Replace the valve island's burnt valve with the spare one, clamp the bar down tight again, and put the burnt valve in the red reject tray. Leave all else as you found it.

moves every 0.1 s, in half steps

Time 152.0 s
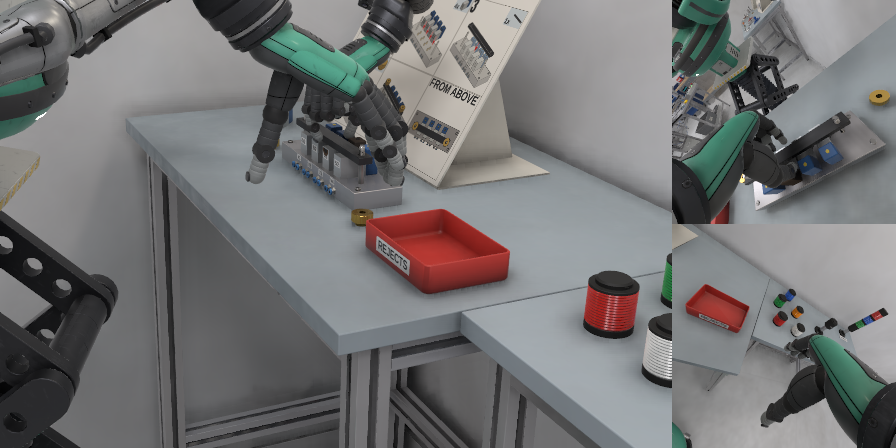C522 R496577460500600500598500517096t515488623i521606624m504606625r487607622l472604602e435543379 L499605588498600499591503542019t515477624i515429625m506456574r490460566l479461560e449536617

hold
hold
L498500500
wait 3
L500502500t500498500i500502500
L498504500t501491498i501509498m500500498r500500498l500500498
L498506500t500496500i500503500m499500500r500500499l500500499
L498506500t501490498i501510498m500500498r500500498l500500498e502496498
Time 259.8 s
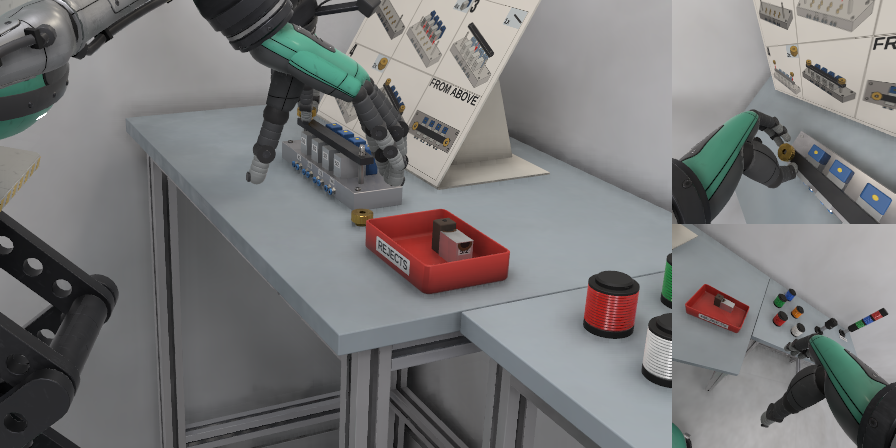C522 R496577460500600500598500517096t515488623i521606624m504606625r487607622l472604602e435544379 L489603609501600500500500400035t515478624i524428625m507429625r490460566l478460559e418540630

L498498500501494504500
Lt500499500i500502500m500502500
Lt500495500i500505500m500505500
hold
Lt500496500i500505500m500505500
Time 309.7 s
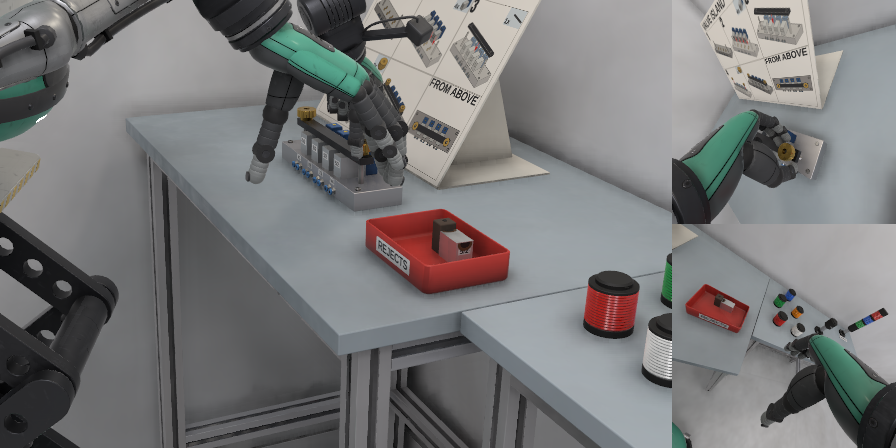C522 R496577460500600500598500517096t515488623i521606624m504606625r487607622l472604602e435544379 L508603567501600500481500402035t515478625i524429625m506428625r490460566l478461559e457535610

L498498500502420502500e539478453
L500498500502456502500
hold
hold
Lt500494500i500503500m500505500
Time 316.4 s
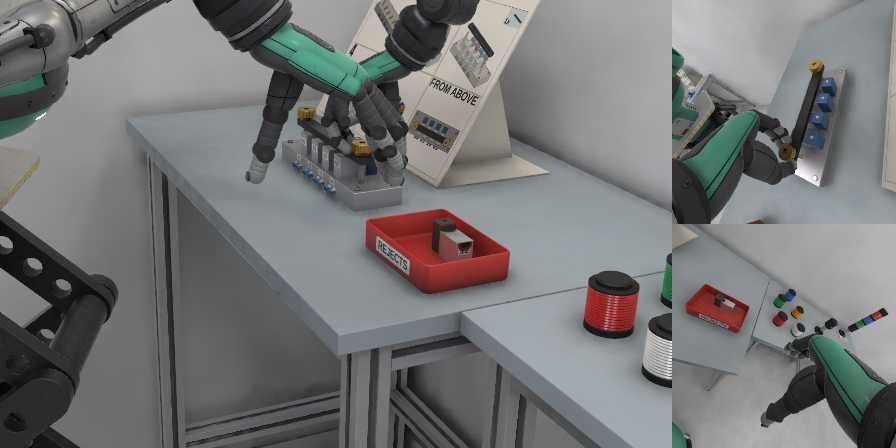C522 R496577460500600500598500517096t515488623i521606624m504606625r487607622l472604602e435544379 L508604567499600499594500466024t516473625i524434625m507434625r490457555l478459551e466531599

Lt499501500i500497500m500497500
Lt499505499i500494500m500494500r500500501l500500501
Lt499505499i500492500r500502504l500500503
Lt500504500i500492501m500497500r500503505l500501503
Li500494501r500502506l501502505
L500500500500496500500i500498500l501501503
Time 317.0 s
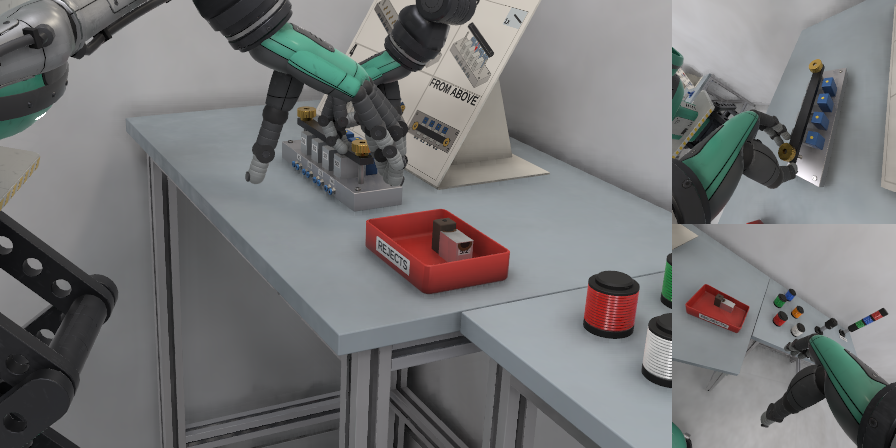C522 R496577460500600500598500517096t515488623i521606624m504606625r487607622l472604602e435544379 L508604567500600500594500466037t515478624i524425626m507428625r490460561l478460555e466531599

L500500500500464500500i500503500l500500503e497502505
L500500500500428498500t500499500i500504500r500500502l500500502
L502500502500408498500i500504500r500500502e482506527
L499498504500404500500r500500502
L500498502500404500500r500500502l500500501
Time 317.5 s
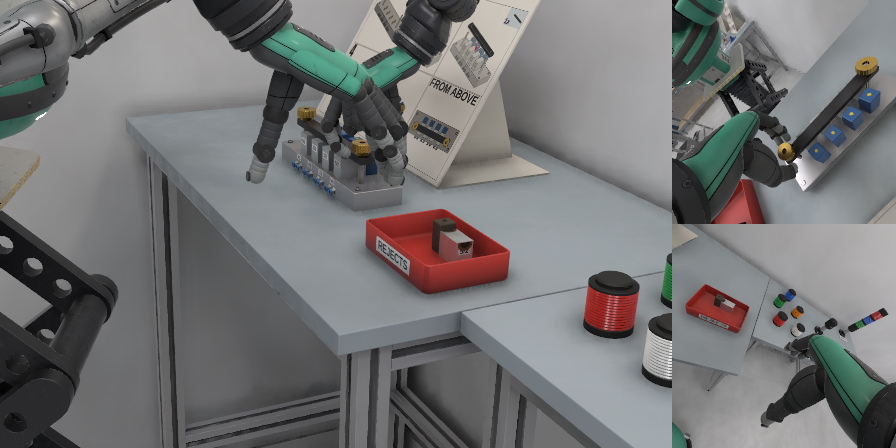C522 R496577460500600500598500517096t515488623i521606624m504606625r487607622l472604602e435543379 L508604567500600501597500525035t515478625i524428625m507428625r490460564l478460558e463533604

L500498502498404500500e454504551
L500498502498402500500
L498498502498402500500l501501501
L498498502498402500500e430502556
L498498502498404500500
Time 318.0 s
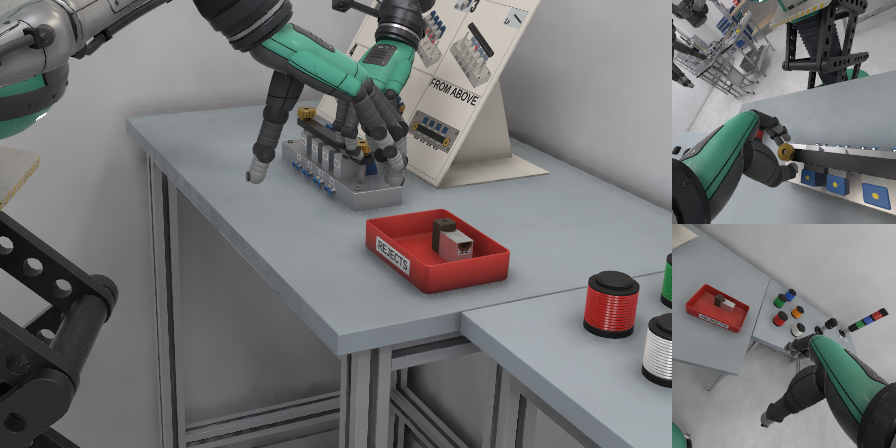C522 R496577460500600500598500517096t515488623i521606624m504606625r487607622l472604602e435544379 L508604567500600501543500590034t515478625i524429625m507428625r490460566l479461559e449534617

L498498500500404498500
L498500500500402498500
L498498500498402498500
L496500499498404500500t502500500
L494500499500408500500t506500500
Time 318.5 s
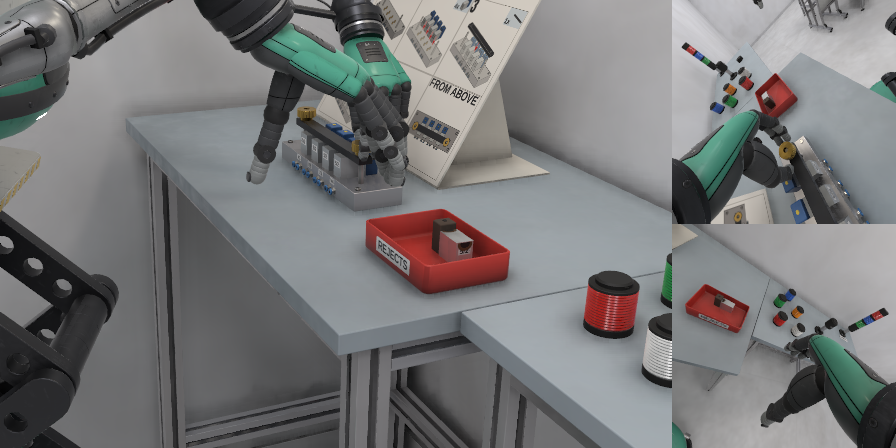C522 R496577460500600500598500517096t515488623i521606624m504606625r487607622l472604602e435543379 L509604568500600501459499591034t507477624i524429625m507428625r490460566l479461560e429537627

L491498496500412500500t510501501
L489498493498414500500t515503501
L491498496500416498500t514503501
L498500498500414498500t507502500
L502500498500412498500t499500500
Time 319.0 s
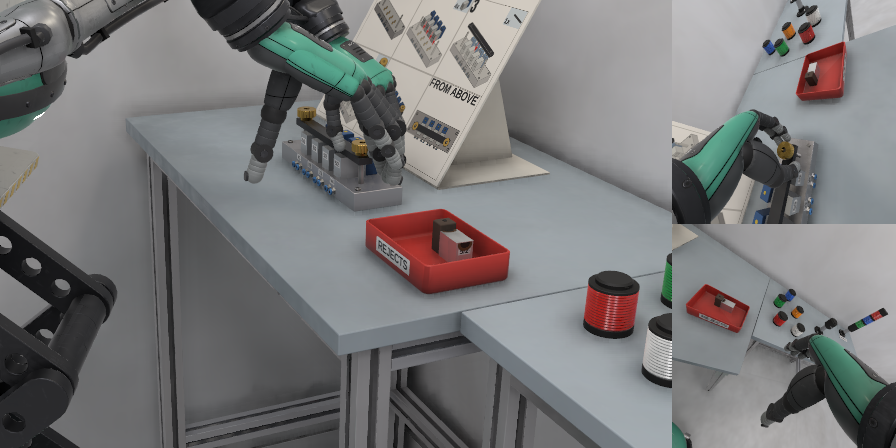C522 R496577460500600500598500517096t515488623i521606624m504606625r487607622l472604602e435543379 L507604567499600500407499537035t520478624i524429625m507428625r490460566l479461560e421539629

L504498499500408498500t495500500
L502496498502406498500
L500498498502404498500
L501498496502402498500
L502498498502402498500t499499500e597480452
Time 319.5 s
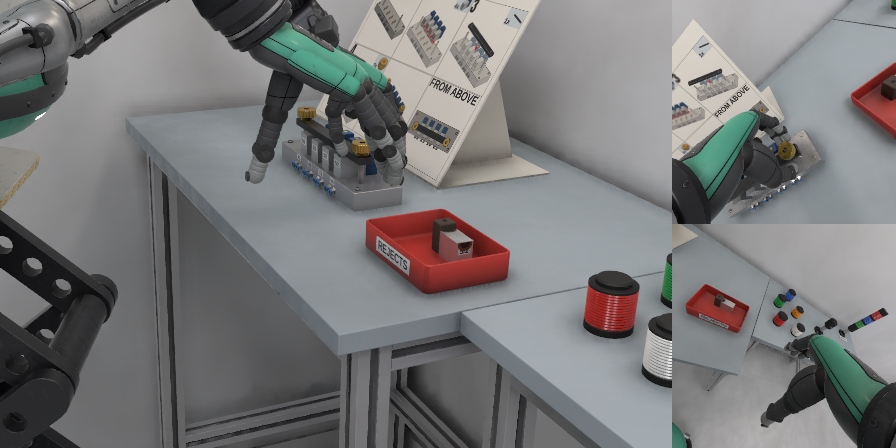C522 R496577460500600500598500517096t515488623i521606624m504606625r487607622l472604602e435543379 L508604567500600499411500454035t515478624i524429625m507428625r490460566l479461560e437536624

L502498498502404500500
L502498498502404500500e585480441
L500498498502404502500
L500496500503402503500
L500500500502402502500e555506447
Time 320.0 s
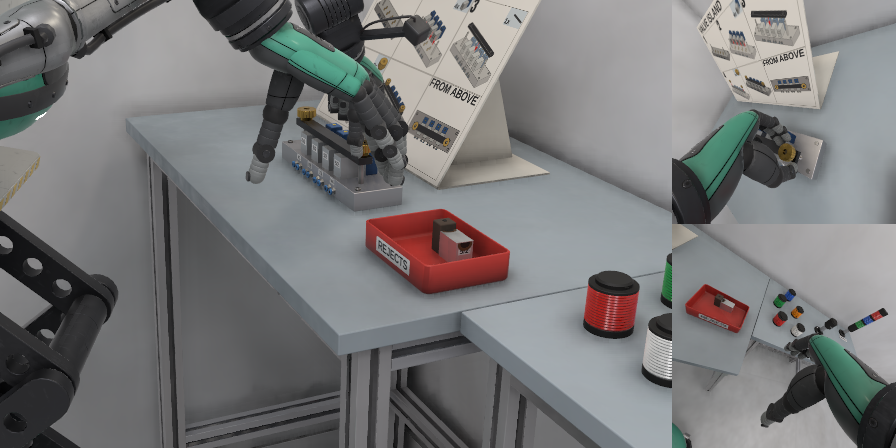C522 R496577460500600500598500517096t515488623i521606624m504606625r487607622l472604602e435544379 L508603567500600499478499402034t515478624i524429625m507428625r490460566l479461560e457534611

L500500498502416500500e541492456
L500500500502452500500
L500498500m499500500
L498498500500498502500
Lt500497500i500504500m500504500
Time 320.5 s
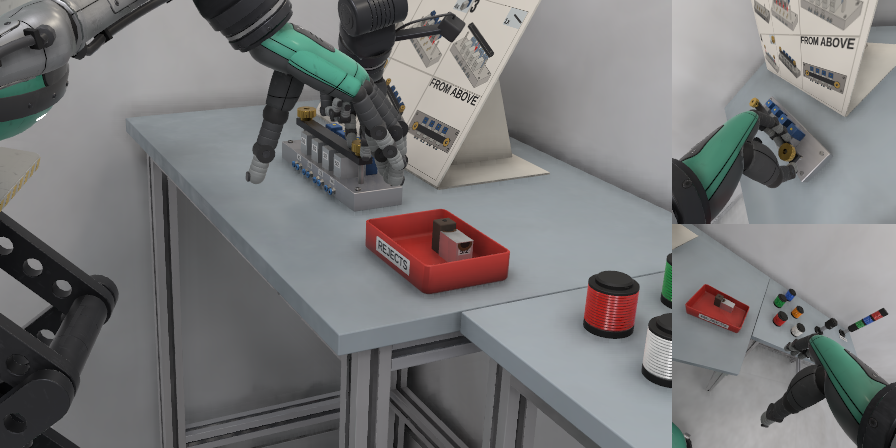C522 R496577460500600500598500517096t515488623i521606624m504606625r487607622l472604602e435544379 L508603567500600500518500402034t515478624i524429625m506429625r490460566l479461560e462533605

L500500500500500500500t500496500i500505500m500505500
Lt500496500i500505500
Lt500496500i500505500m500505500
Lt500496500i500505500m500505500
Li500501500m500505500
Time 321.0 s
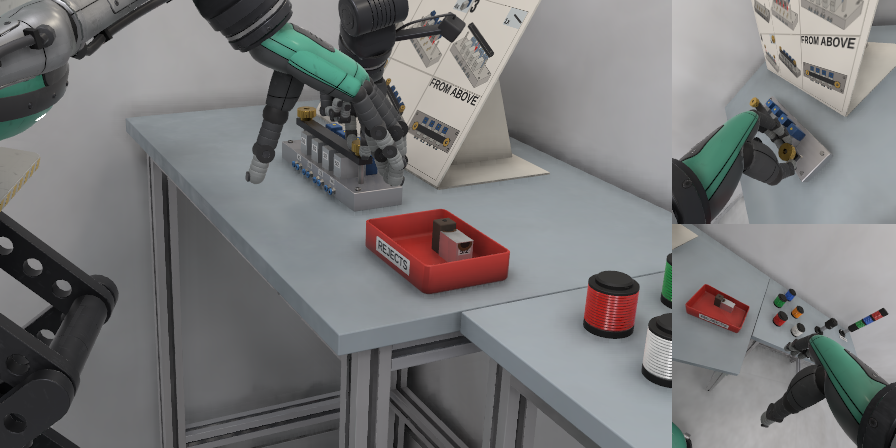C522 R496577460500600500598500517096t515488623i521606624m504606625r487607622l472604602e435544379 L508603567500600500518500402023t515473624i524435626m506435626r490460566l479461560e462533605

Lt501491498i499505499m500504498
Lt502475492i498512496m499511495r500500497l500500498
Lt504462483i497520493m499518491
Lt505462482i497520492m499519491l501500497
L500500500500506500500t505461481i497522491m500520490r500500497l501499497
L500498500500526500500e492486507
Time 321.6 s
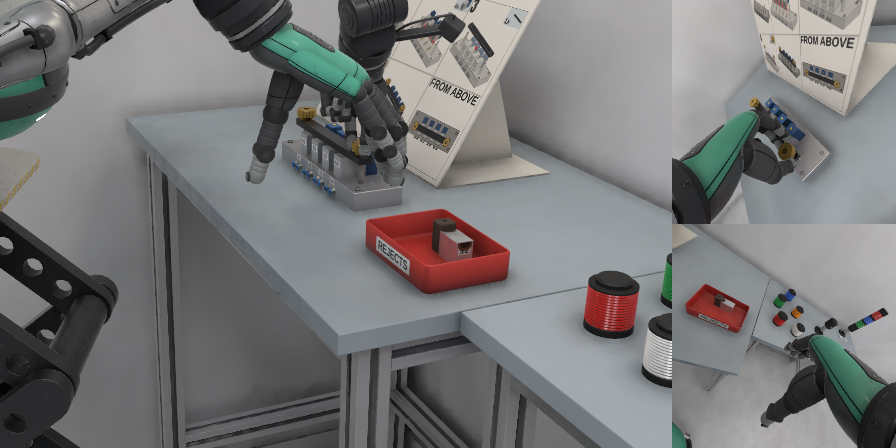C522 R496577460500600500598500517096t515488623i521606624m504606625r487607622l472604602e435544379 L508603567500600500516500401019t515470624i525436625m506436625r490460563l479461556e462533605

L500498500500544500500r500500497l500500498
L500498500500552500500i494520492m497521490r500500497l500500498
L500498500500552500500
L500498500500552500500t508461481r500499497l500499498
L498498500500552500500
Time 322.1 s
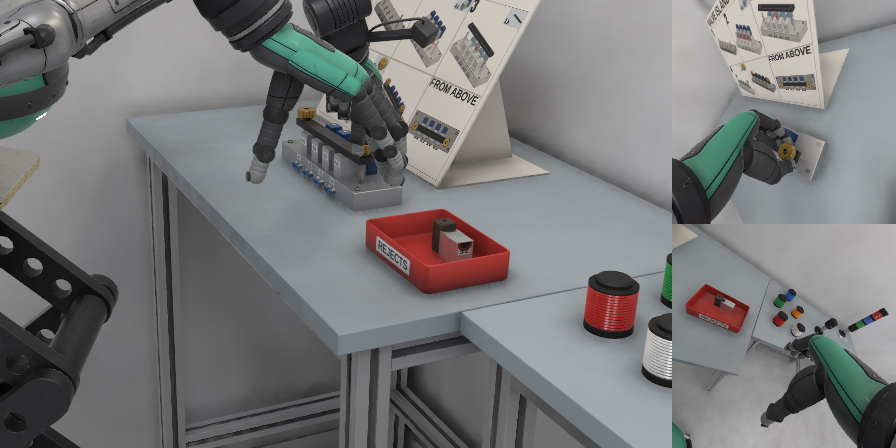C522 R496577460500600500598500517096t515488623i521606624m504606625r487607622l472604602e435544379 L508603567499600500473500404019t514470624i524437625m510436625r491460559l479460553e457531610

L498498500498554498500
L500500498498554498500i497521492r499499499l500499499e462492531
L500500498500552500500
L500498498500552500500
L500498498500552500500r500499499l500499499
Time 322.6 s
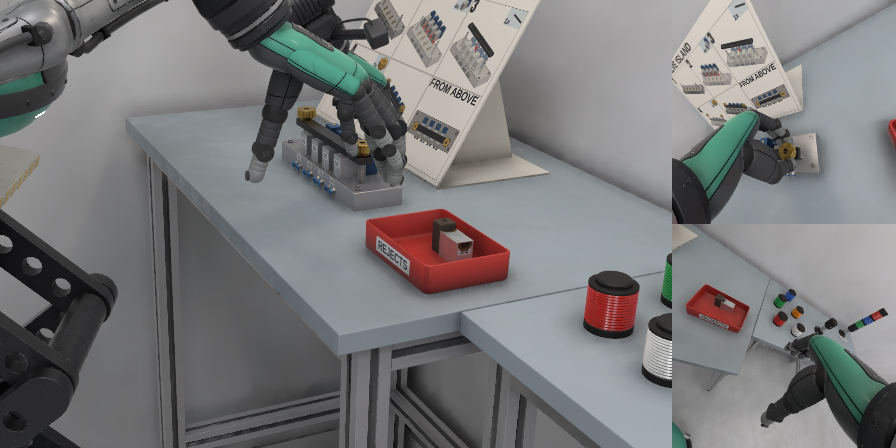C522 R496577460500600500598500517096t515488623i521606624m504606625r487607622l472604602e435543379 L508603567500600500431500427019t515470624i526437625m510436625r490459557l478459552e447531618

L498498498500552500500
L498498498500552500500
L498500498498554500500
L498500498498554500500t508461480m495522489r500499500
L498498498498552500500
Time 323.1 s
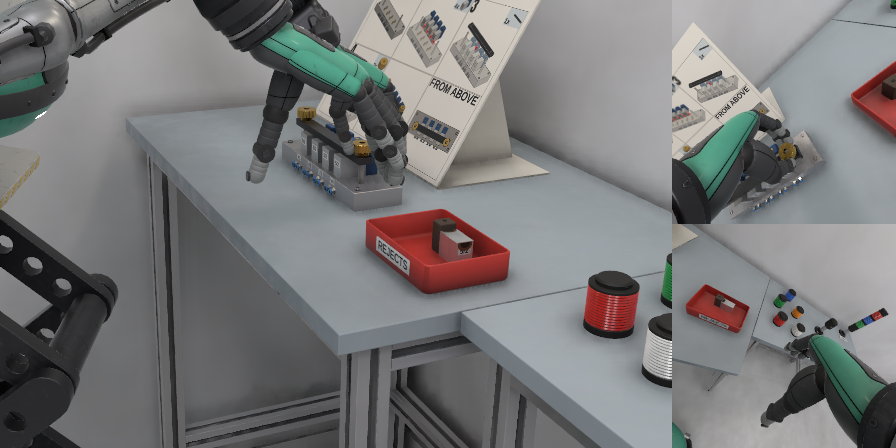C522 R496577460500600500598500517096t515488623i521606624m504606625r487607622l472604602e435543379 L508603567500600500405500468019t515470624i526437625m507436625r490458556l478458551e434534625

L498498498500552500500
L500498500500552500500i495522491m504514494
L500498500498552500500
L500498500498552500500t501463481i495523490m505512494
L500498498500554500500
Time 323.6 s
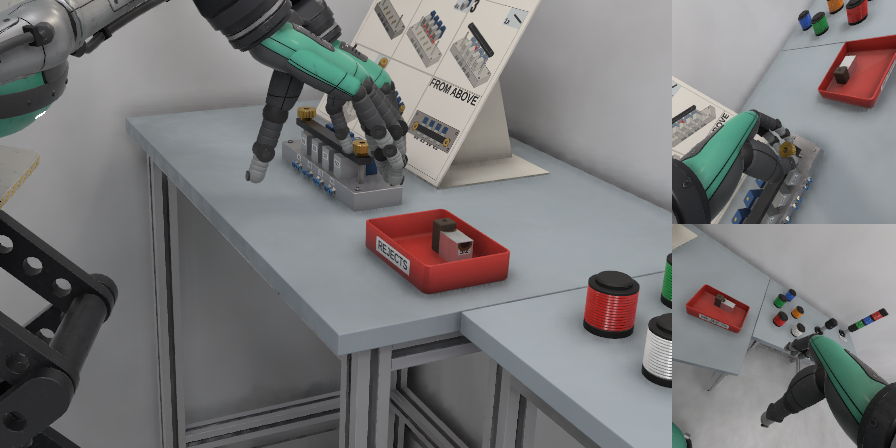C522 R496577460500600500598500517096t515488623i521606624m504606625r487607622l472604602e435543379 L508604567500600500401500514016t520469624i526436626m503440624r490457556l478458551e423538629

L499498496500554500500t500463481m502515492
L499500496500552500500
L499500496500552502500
L498500498500554502500
L498500498500554502500t500463482
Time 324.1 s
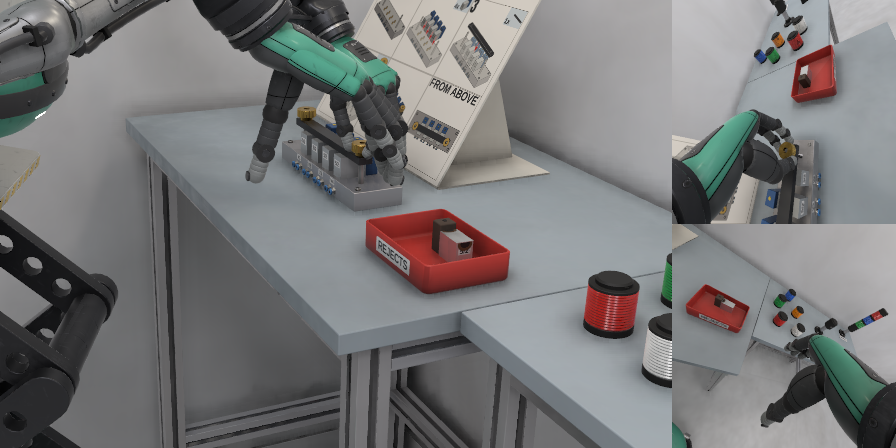C522 R496577460500600500598500517096t515488623i521606624m504606625r487607622l472604602e435543379 L508604568500600501419500559016t519469624i527436625m503439625r490457556l478458551e421539629

L498500498500552502500
L498500498500552502500
L498498498500554500500
L498498498500554500500
L498498498500554500500
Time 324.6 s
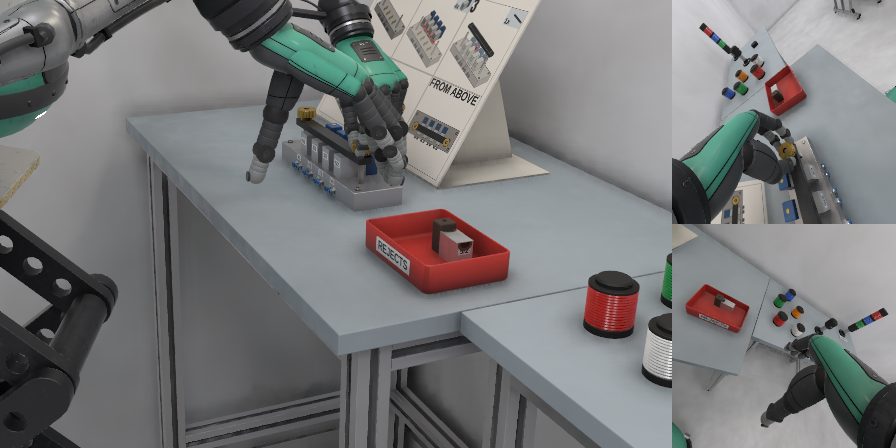C522 R496577460500600500598500517096t515488623i521606624m504606625r487607622l472604602e435543379 L508604567501600500455500589016t516469624i527437625m503438625r490457556l478458551e427538628

L498498498500554502500m502518491e538488488
L498498498500554502500
L498498498500554502500
L497498497502554500500
L497498497502554500500
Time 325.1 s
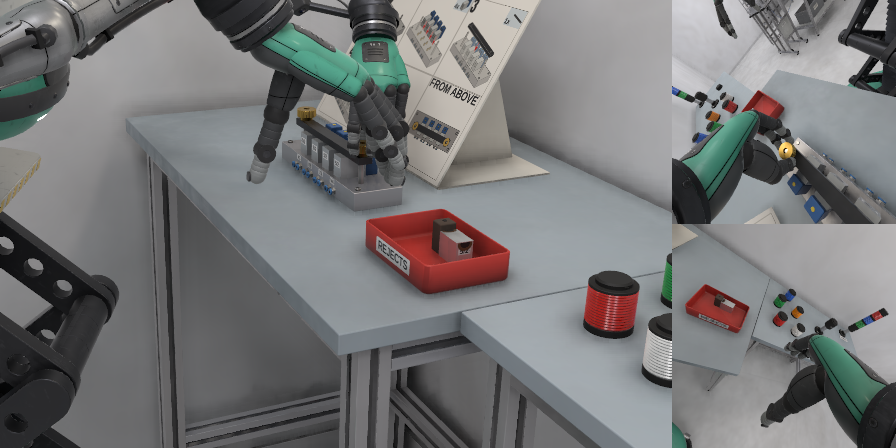C522 R496577460500600500598500517096t515488623i521606624m504606625r487607622l472604602e435544379 L508604567501600500501500600017t516469624i527437625m505437625r490457556l478458551e438536624

L496498499502554500500
L496498499500552502500e545492473
L496498499502552502500
L496498499502548500500i493523490m500518491
L496498499502528500500
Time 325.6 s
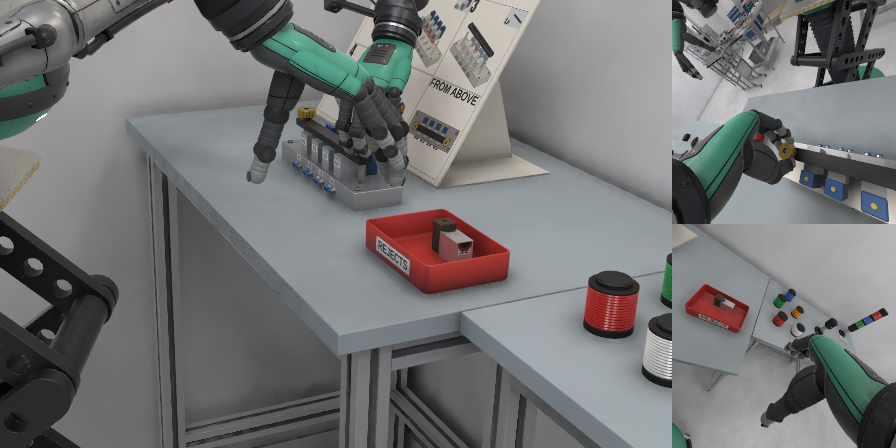C522 R496577460500600500598500517096t515488623i521606624m504606625r487607622l472604602e435544379 L509604567501600499546500589017t515469624i527438625m505437625r490457556l478458551e449535618

hold
hold
L496498501502512500500
L496498501502522500500
L498498500502526500500t506462481i492522490
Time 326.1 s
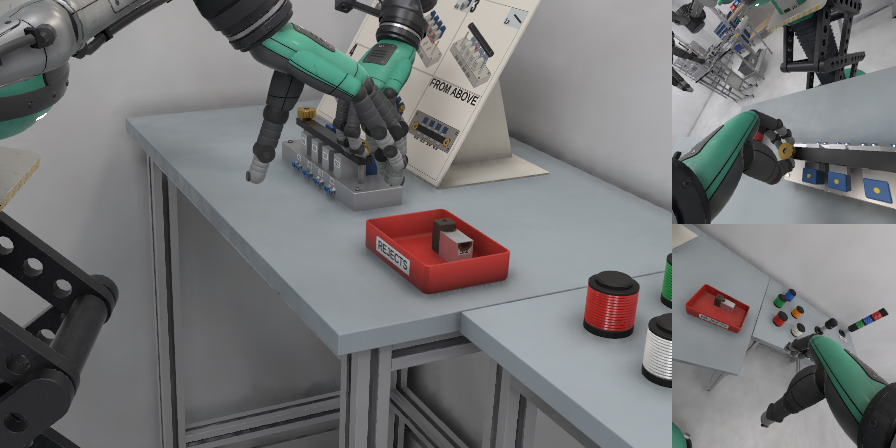C522 R496577460500600500598500517096t515488623i521606624m504606625r487607622l472604602e435544379 L508604567501600499556500583017t514469624i528439625m506437625r490457556l478458551e451535616

L498498500502526502500
L496498499502526500500
L496498499502528500500i491523489
L496498501502528500500e518492484
L496498501502524500500
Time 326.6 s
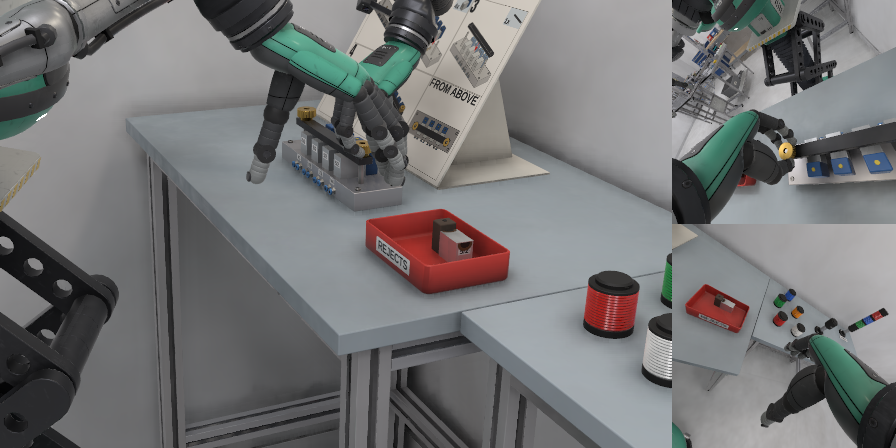C522 R496577460500600500598500517096t515488623i521606624m504606625r487607622l472604602e435544379 L508604567500600499574501567015t513470624i531443624m506437625r490457556l478458551e456535612

L498496502504516501500t509461480i488521489
hold
hold
Lt511461480i492522489
hold
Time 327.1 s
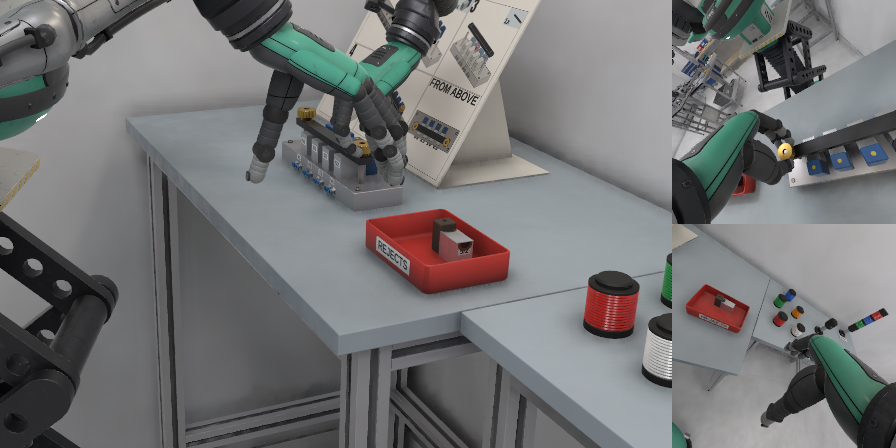C522 R496577460500600500598500517096t515488623i521606624m504606625r487607622l472604602e435544379 L508604567500600500579500561017t513470624i526439625m506437625r490457556l478458551e457535610

L498498500
L498498502500500500500i497524490
L497498503500510500500t505460480i499524490m500515492
L497498503500520500500
L497498505502526500500t501460480i500524491m500514493
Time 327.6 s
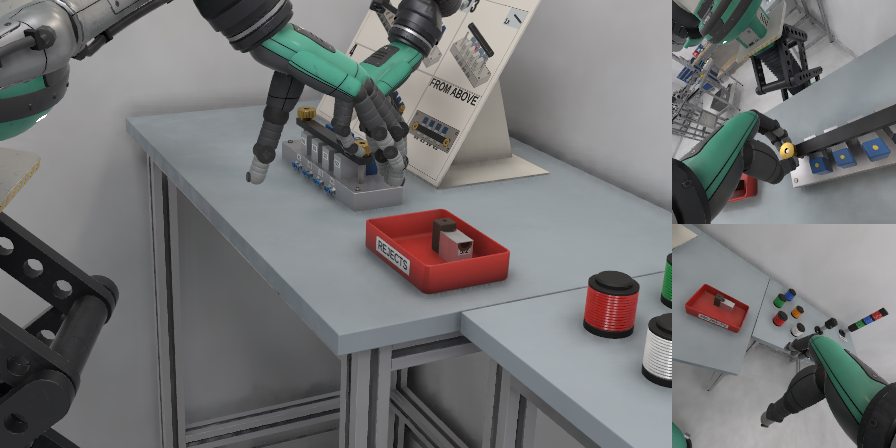C522 R496577460500600500598500517096t515488623i521606624m504606625r487607622l472604602e435544379 L509604566500600499583500556018t520471624i524436625m506440624r490457556l478458551e458535609

L497498505502526500500t501460480i496525489
L497498505502526500500
L497498505500526500500
L497498505500526500500
L497498505502526500500e509492488
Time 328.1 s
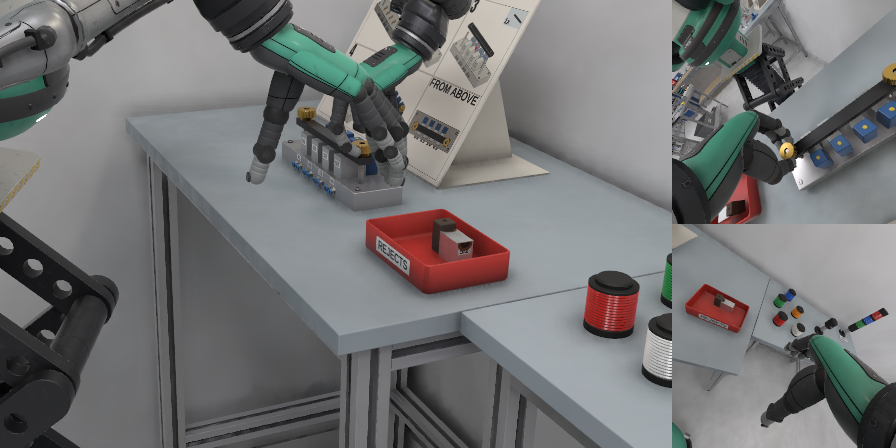C522 R496577460500600500598500517096t515488623i521606624m504606625r487607622l472604602e435544379 L508604566500600499594500535018t516470624i527437625m506438625r490457556l478458551e461535606

hold
L499498506502506500500
Li493525489
hold
hold
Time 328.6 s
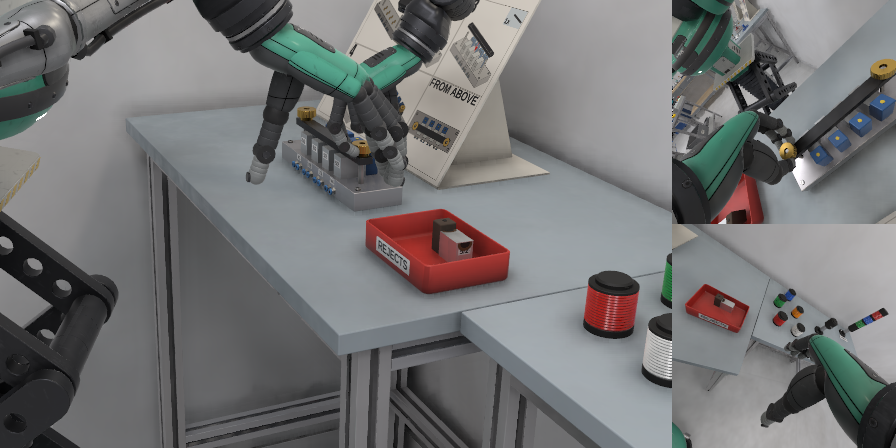C522 R496577460500600500598500517096t515488623i521606624m504606625r487607622l472604602e435544379 L508604567500600499596500528017t514470624i530440625m507438625r490457556l478458551e462534605

L497498505500510500500t508455474i489527486m499520490
L497498503500518500500t509454473m498521489
L499498504502522498500
L500498502502524498500t512453473i492526487
L498498498500524500500m505524486
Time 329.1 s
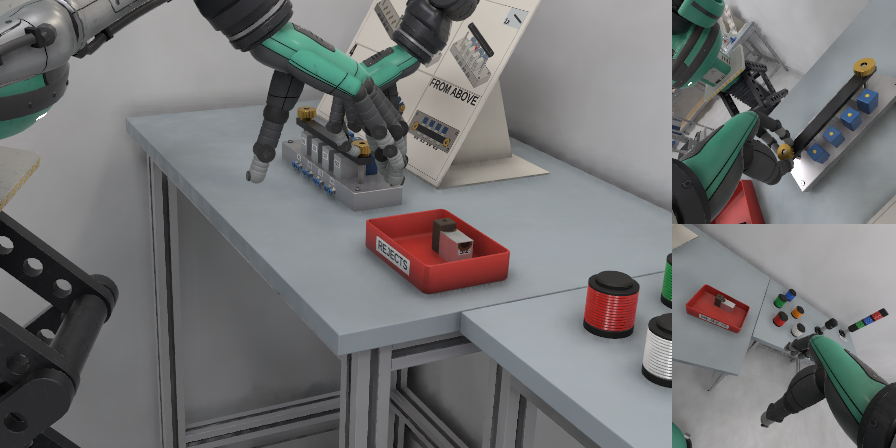C522 R496577460500600500598500518096t515488623i521606624m504606625r487607622l472604602e435544379 L508604568500600500599500514015t512470624i525439625m499440624r490457556l478458551e463534604

L498498498500524500500
L498498498500522500500
L500498500500522500500m502521488
L500498502500522500500m501519489e506490491
L500498502500524498500
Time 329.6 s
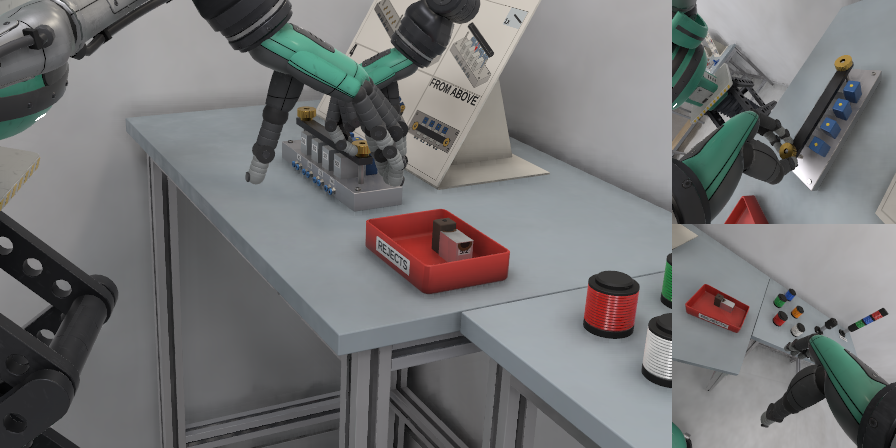C522 R496577460500600500598500517096t515488623i521606624m504606625r487607622l472604602e435544379 L508604566499600499600500493017t519470624i525437625m505440624r490457556l478458551e465534601

L499498504502524498500t503453473m500518491
L502498509502520500500m497515493
L502498509500512500500
Lt501453473m500517491
hold
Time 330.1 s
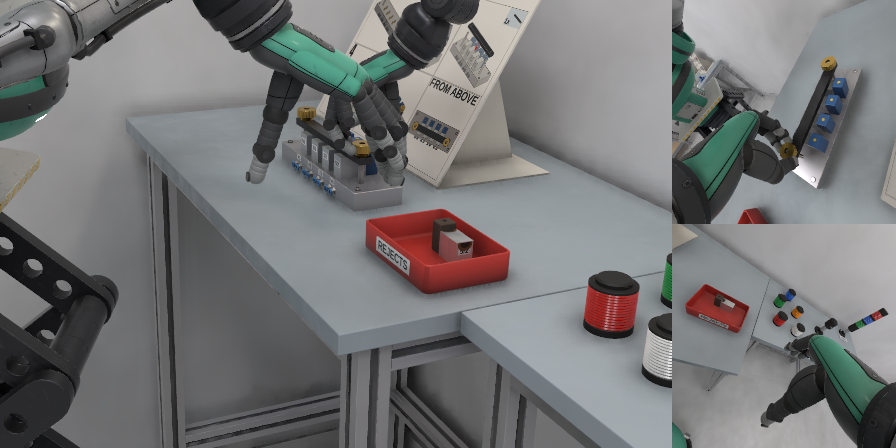C522 R496577460500600500598500517096t515488623i521606624m504606625r487607622l472604602e435544379 L508603566500600500598500479017t520470624i524436626m504441624r490457556l478458551e466533600

hold
L501498504500508500500t500453473m501517490
L501498504500516500500
L501498506500518498500m499517491
L503498507500516498500t500453473m496516492
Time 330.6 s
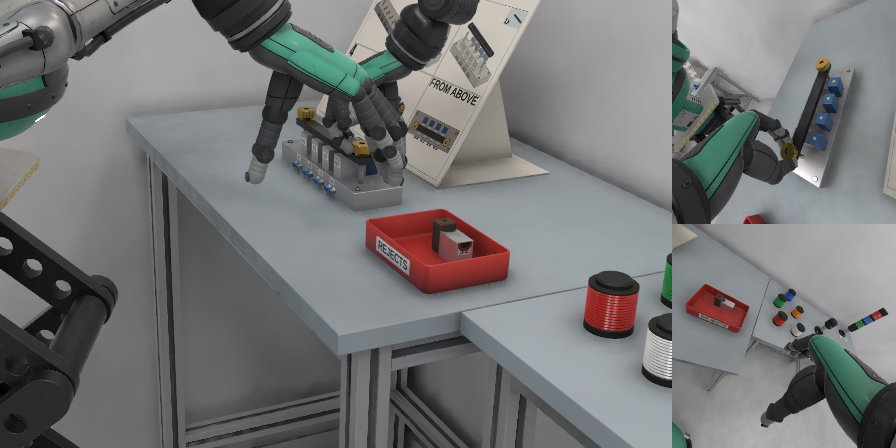C522 R496577460500600500598500517096t515488623i521606624m504606625r487607622l472604602e435544379 L508603566500600500596500471019t517471624i525437625m510437625r490457556l478458551e466533600

L503498505500512500500
Lm499521489
hold
Li496528487m497521490
L502498502500500498500t506453473m495520491
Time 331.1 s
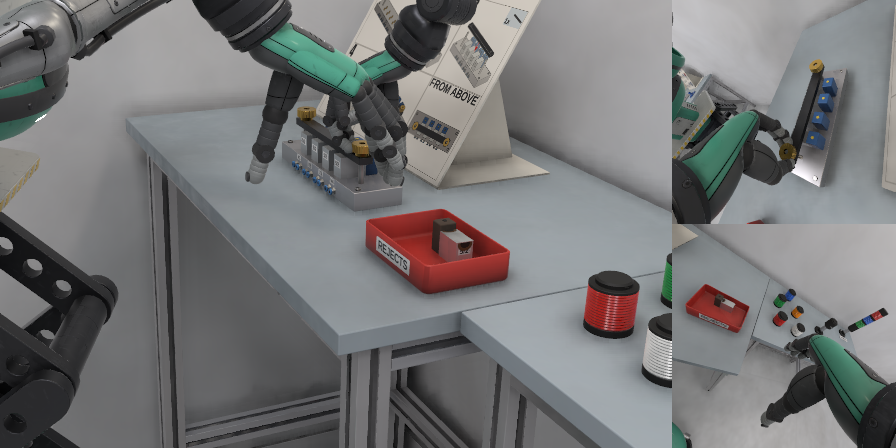C522 R496577460500600500598500517096t515488623i521606624m504606625r487607622l472604602e435544379 L508604567499600500594501466019t513471624i524437625m511436625r490457556l478458551e466533600

hold
Lt506463484i498521492m496516494
Lt502486496i500507498m500506498
Lt501501500i501500500m501500500
Lt501501500i500499500m502499500
Lt500502500i500498500m501499500
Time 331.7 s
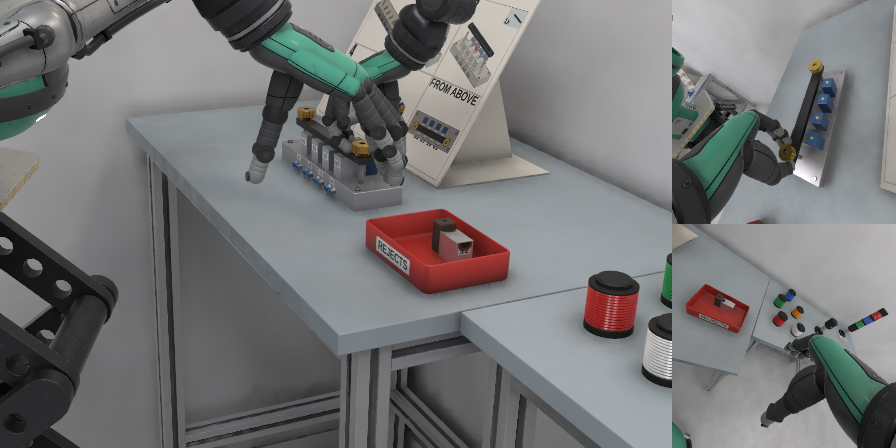C522 R496577460500600500598500517096t515488623i521606624m504606625r487607622l472604602e435544379 L508603567500600500594500466023t513473624i523435626m510434626r490457556l478458551e466533600

Lt500502499i499498499m501498499
Lt501506499i499495499m501495499r500501501l500501501
Lt501508500i500489500m499490499r500502504l500500503
Lt502506501i500492500m497493500l500501504
L498500500i501496500m497498500r500501507l501503504
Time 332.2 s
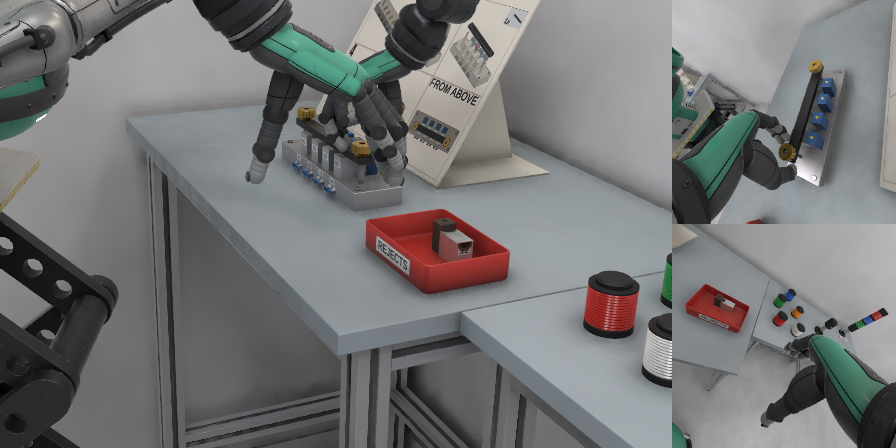C522 R496577460500600500598500517096t515488623i521606624m504606625r487607622l472604602e435544379 L508603567500600500594500466040t514480624i523426625m509425625r490459559l478459554e466533600

L498498500t501500500m497501500l501502505
L500490500t501499500r500500504
L500482500500498500500i500501500m499501500r500500502
L500482500500484500500r500500502l500500502
L500484502500468500500e494496507
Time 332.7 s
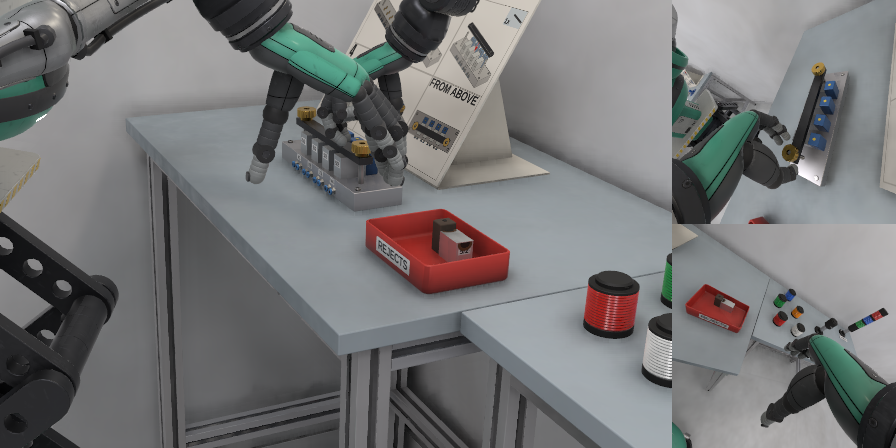C522 R496577460500600500598500517096t515488623i521606624m504606625r487607622l472604602e435544379 L508601567500600500595500470039t515480624i524426625m506426625r490459565l479461559e466532600

L500486502500460500500e494494507
L500486502500460500500
L498488502500460500500
L499488504500460500500
L499490506500460500500
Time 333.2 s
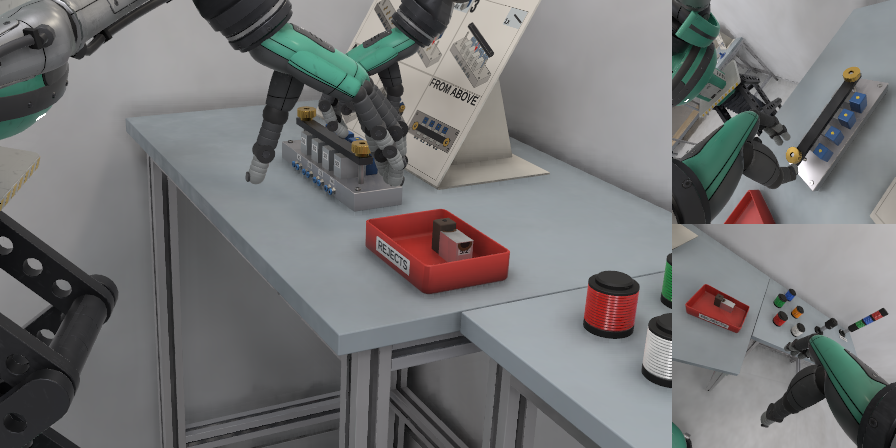C522 R496577460500600500598500517096t515488623i521606624m504606625r487607622l472604602e435544379 L508597568500600500600500506038t515480624i524426625m506427625r490459566l479461560e463532603

L496492507500460500500
L493492513500460500500e478494524
L490492518498462500500
L487494524498462500500
L483496529500460500500
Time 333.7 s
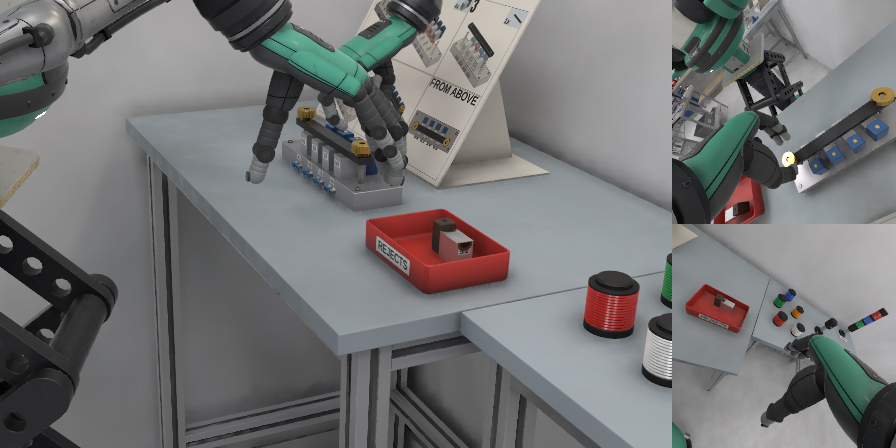C522 R496577460500600500598500517096t515488623i521606624m504606625r487607622l472604602e435543379 L506596571500600500591500541038t515480624i524427625m506427625r490459566l479461560e457531610

L484496533500460500500
L484496535500460500500
L482498535498460500500
L482500535498460500500
L483500537500460500500
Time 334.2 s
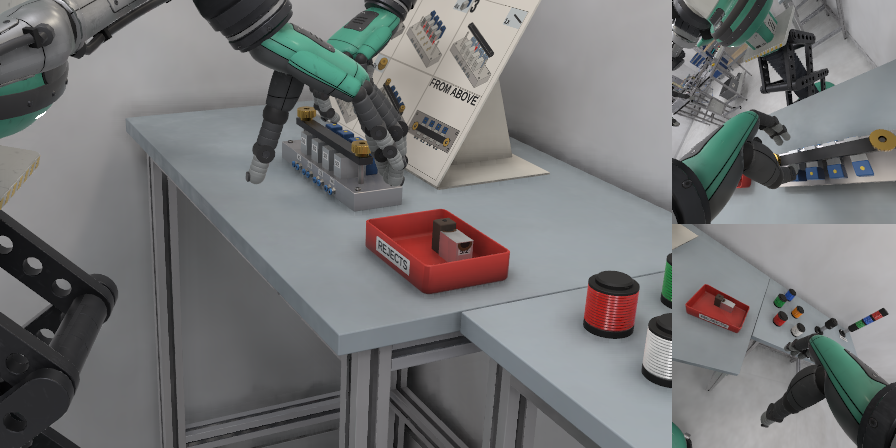C522 R496577460500600500598500517096t515488623i521606624m504606625r487607622l472604602e435543379 L502595580501600500570500571038t515480624i524427625m506427625r490459566l479461560e445534620

L483498537500462500500
L483498537500462500500
L483500537500460500500
L483500539500460500500
L483498539500460500500
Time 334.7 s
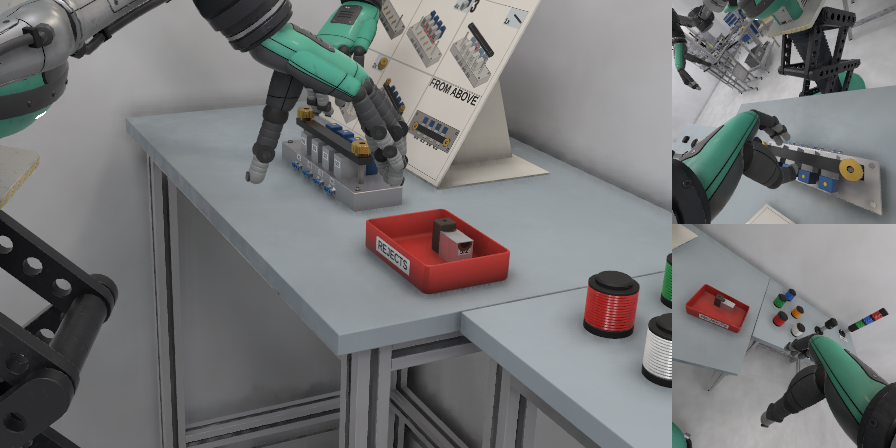C522 R496577460500600500598500517096t515488623i521606624m504606625r487607622l472604602e435543379 L497595590500600500541500591038t515480624i524427625m506427625r490459566l479461560e431536627

L483498537500460500500
L483500537500460500500
L483500537500462500500
L484500535500462500500
L484500535500460500500
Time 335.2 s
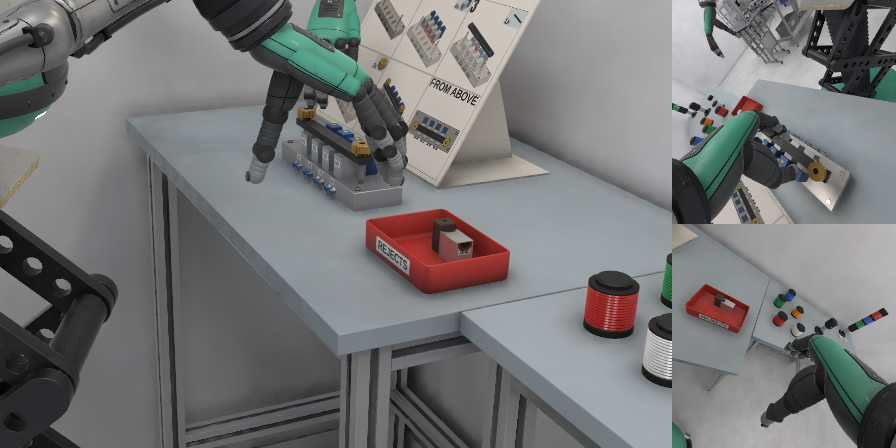C522 R496577460500600500598500517096t515488623i521606624m504606625r487607622l472604602e435543379 L493595600500600500506500600038t515480624i524427625m506427625r490459566l479461560e416540630

L482504535500460500500
L483506531500460500500e447520500
L486506528500462500500e449522499
L489506520498462500500e453522498
L492508517500460500500e456520496
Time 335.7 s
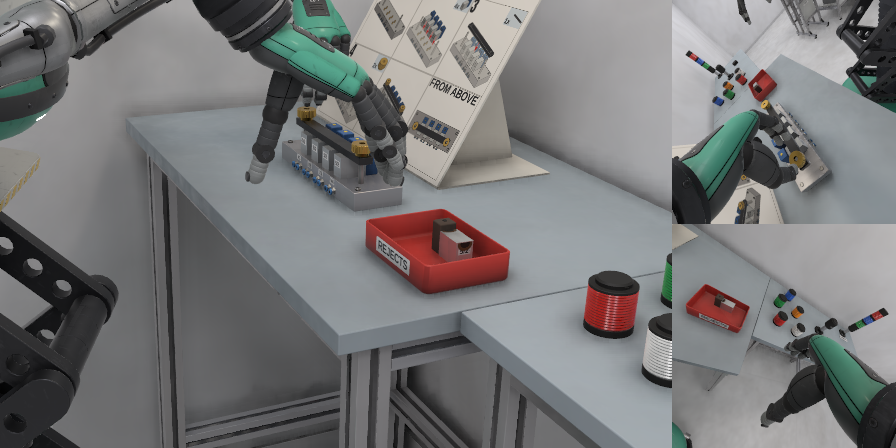C522 R496577460500600500598500517096t515488623i521606624m504606625r487607622l472604602e435544379 L489596607500600500470500595038t515480624i524427625m506427625r490459566l479461560e403544631

L493514511500460500500e460512497
L497516505500460500500e460510495
L499516504500460500500e464512494
L500514502500462500500
L498514500500468500500
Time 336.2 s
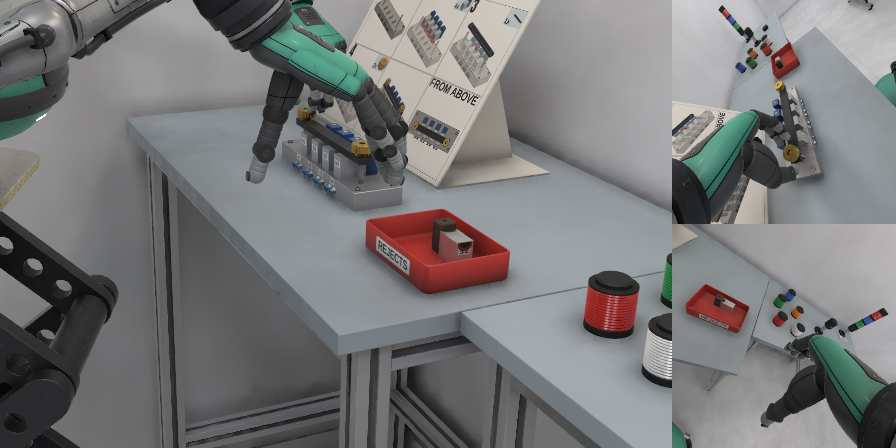C522 R496577460500600500598500517096t515488623i521606624m504606625r487607622l472604602e435544379 L488600609500600500438500579038t515480624i524427625m506427625r490459566l479461560e393548629

L498512500500474498500
L500512500500486498500
L500510500
L500506500
L500502500500500500500
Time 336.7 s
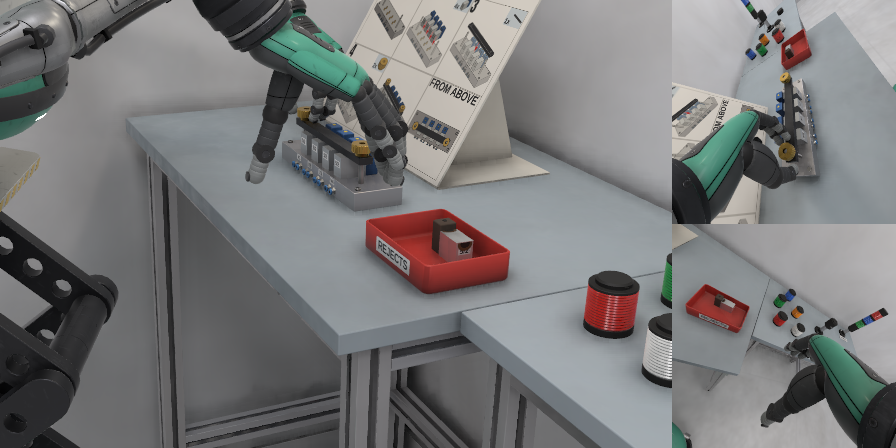C522 R496577460500600500598500517096t515488623i521606624m504606625r487607622l472604602e435544379 L488603609500600500429500571038t515480624i524427625m506427625r490459566l479461560e390548629

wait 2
Lt500498500i500502500m500502500
Lt500496500i500504500m500504500
Lt500496500m500504500
Lt500496500i500504500m500504500
Lt500496500i500504500m500504500
